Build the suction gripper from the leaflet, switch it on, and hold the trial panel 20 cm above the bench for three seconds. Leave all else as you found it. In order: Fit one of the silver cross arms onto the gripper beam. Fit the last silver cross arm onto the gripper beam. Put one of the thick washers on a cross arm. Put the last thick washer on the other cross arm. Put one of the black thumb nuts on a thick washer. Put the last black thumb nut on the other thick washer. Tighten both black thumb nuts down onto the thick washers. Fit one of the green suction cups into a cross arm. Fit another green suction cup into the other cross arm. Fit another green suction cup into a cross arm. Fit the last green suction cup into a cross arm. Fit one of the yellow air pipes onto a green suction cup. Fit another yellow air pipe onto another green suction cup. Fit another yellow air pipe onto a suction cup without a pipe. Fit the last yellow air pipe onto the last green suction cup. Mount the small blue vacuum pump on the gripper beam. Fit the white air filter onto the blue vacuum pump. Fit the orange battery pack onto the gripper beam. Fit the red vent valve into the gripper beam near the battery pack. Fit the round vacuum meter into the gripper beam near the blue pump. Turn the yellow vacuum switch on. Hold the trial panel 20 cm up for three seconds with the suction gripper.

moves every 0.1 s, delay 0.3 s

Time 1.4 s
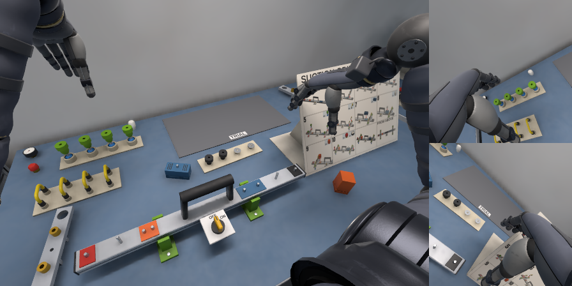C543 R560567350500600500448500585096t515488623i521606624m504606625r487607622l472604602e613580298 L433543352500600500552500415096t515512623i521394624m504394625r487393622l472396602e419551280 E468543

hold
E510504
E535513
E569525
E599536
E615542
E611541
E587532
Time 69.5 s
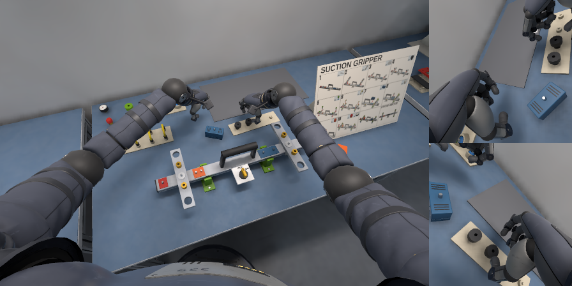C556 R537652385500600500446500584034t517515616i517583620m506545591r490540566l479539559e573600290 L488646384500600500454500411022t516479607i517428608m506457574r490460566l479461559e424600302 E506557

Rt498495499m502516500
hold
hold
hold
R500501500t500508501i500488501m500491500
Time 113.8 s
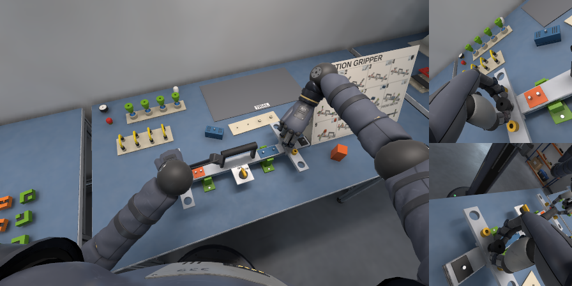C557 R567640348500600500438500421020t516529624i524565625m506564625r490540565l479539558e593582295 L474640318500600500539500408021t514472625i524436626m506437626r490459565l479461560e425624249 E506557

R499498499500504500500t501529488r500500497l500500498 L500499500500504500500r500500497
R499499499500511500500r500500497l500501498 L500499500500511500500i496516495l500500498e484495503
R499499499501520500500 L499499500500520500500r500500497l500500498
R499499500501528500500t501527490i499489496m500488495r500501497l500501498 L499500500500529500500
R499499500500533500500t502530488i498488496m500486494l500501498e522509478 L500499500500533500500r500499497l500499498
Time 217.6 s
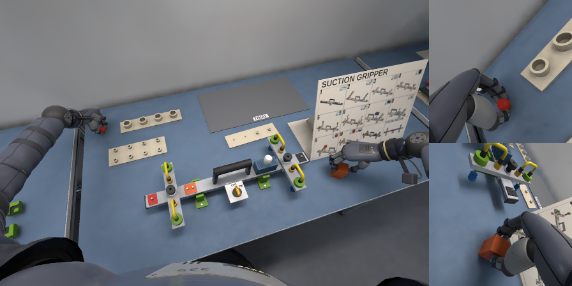C556 R612655328500600500409500541028t515524624i525568625m507568625r490541558l479540553e625586247 L386661378500600500502500400016t515470624i524440626m506440625r491460558l479460553e387593277 E506557

R472453497500504500500r499501499l500501499
R460456494500507500500 L500500500r500499499l500499499
R452459492500510501500
R448461491499511501500
R445466492499511501500
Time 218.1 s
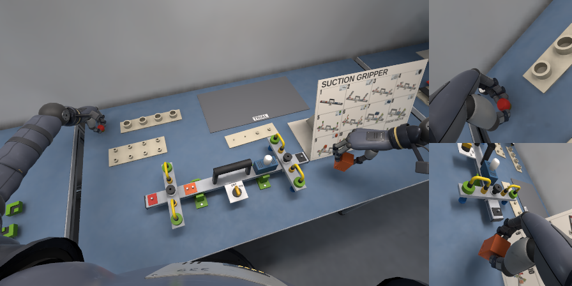C556 R604635327501600500411500545028t515524624i525568625m507568625r490542556l478541551e631578242 L386659378500600500502500400016t515470624i524440626m506440625r490459557l478459551e385592277 E506557

R445472493500512501500
R444477492500512501500
R444479492500512501500
R441483490500513501500
R439486490500513501500
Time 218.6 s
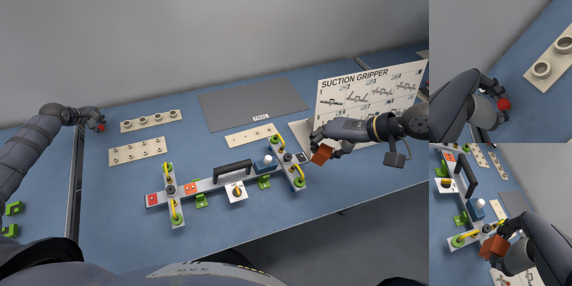C556 R576617323500600500422500562028t515524624i525567625m507568625r490542556l478542551e633573240 L386659378500600500502500400016t515470624i524440626m506440625r490458556l478458551e386592277 E506557

R438487491500512501500
R437489493500512500500
R436493491500512500500t504525492i497486496r500501499
R435497488500512500500
R436501487500512500500
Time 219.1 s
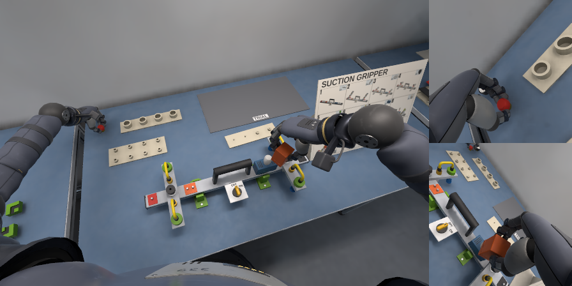C556 R544609319500600500437500578028t515524624i525567625m507568625r490542556l478542551e624586255 L386659378500600500502500400016t515470624i524440626m506440625r490458556l478458551e385592277 E506557

R438504488500512500500
R439508488500512500500
R439512487500512500500e436510524
R443520487500511500500e447504518
R450528489500508500500e456506505
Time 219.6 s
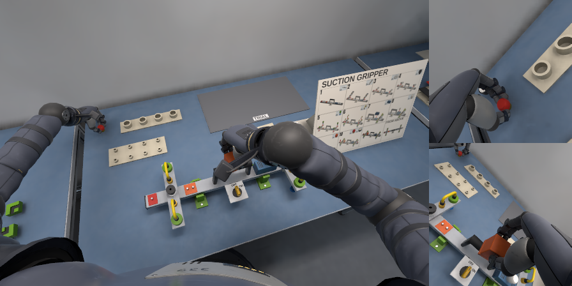C556 R510609313500600500456500590028t516524624i523568625m507567625r490543556l478542551e593602278 L386659378500600500502500400016t515470624i524440626m506440625r490458556l478458551e386592277 E506557

R461537493500506500500t501525492i499486496m499488496e470511493
R472542496e483513488
R486537498500501501500e497510488
R497527500
R502514501
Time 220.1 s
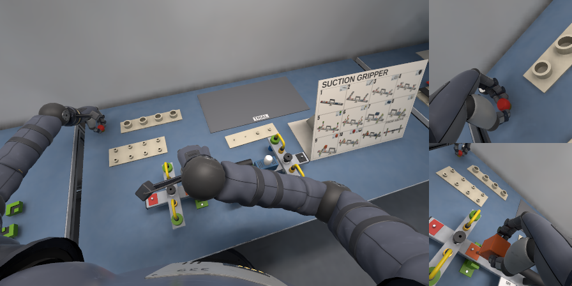C556 R484624309501600500471500596028t516524624i524568625m507568625r490543556l478542551e566607284 L386659378500600500502500400016t515470624i524440626m506440625r490458556l478458551e386592277 E506557

hold
hold
hold
R501503503500501500500
R503505506
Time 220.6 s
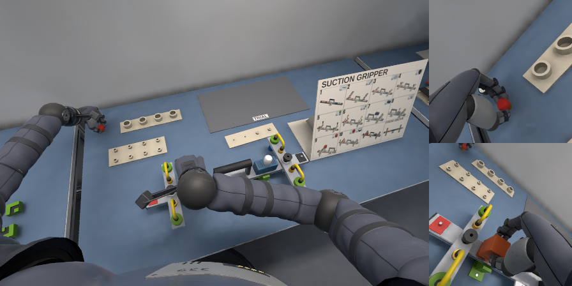C556 R481634308500600500472500596028t516524624i524568625m507568625r490543556l478542551e565610280 L386659378500600500502500400016t515470624i524440626m506440625r490458556l478458551e386592277 E506557

hold
R501501501
R500500500501500500500
hold
hold
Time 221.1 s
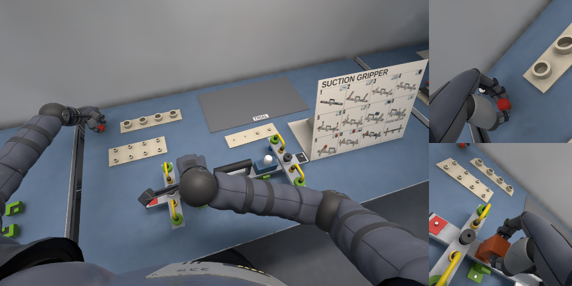C557 R482635310500600500472500596028t516524624i524568625m507568625r490543556l478542551e566610280 L386659378500600500502500400016t515470624i524440626m506440625r490458556l478458551e386592277 E506557

hold
hold
R500499499
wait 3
R501500499
R501500499500499500500
R501501499
R501503499
R500504499
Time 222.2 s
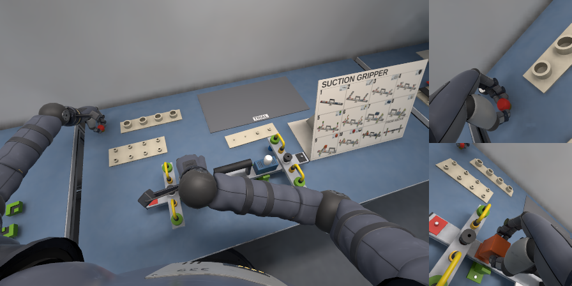C556 R482635310500600500472500596028t516524624i524568625m507568625r490543556l478542551e567610280 L386659378500600500502500400016t515470624i524440626m506440625r490458556l478458551e386592277 E506557

R500505500
R500505500
R501505500
R501507500
R501508500
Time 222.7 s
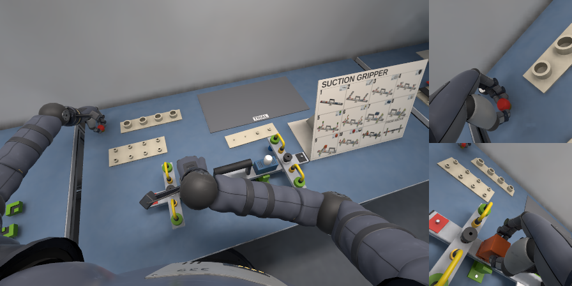C556 R482637310500600500472499596028t516524624i524568625m507568625r490543556l478542551e567611279 L386659378500600500502500400016t515470624i524440626m506440625r490458556l478458551e386592277 E506557

R501508500
R500499501500500500500
hold
hold
hold
